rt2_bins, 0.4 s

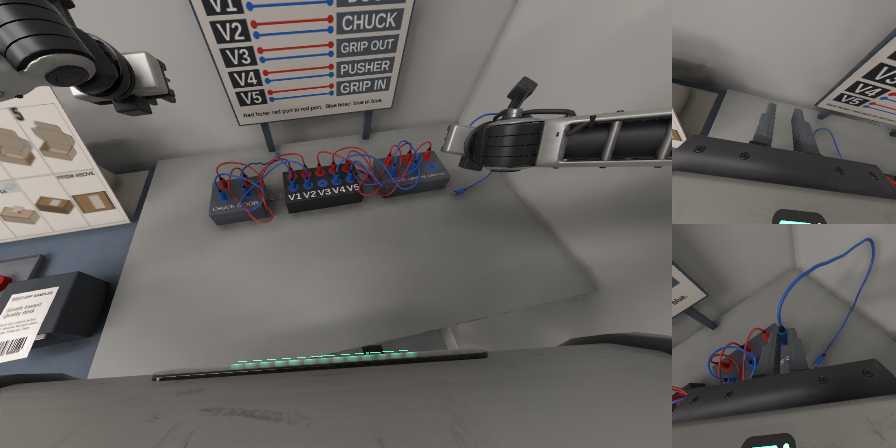R 506 -305 146, 77 -26 -59, -33 -94 0, 11. L 554 300 239, 75 13 -64, 17 -98 0, 23. Base. Head -3 57. Camera 110 -4 464, 54 -3 -84, -6 -100 0

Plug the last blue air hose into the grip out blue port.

0 144 141 106 116 90 206 255 128 128 128 128 128 128 202 128 128 128 128 128
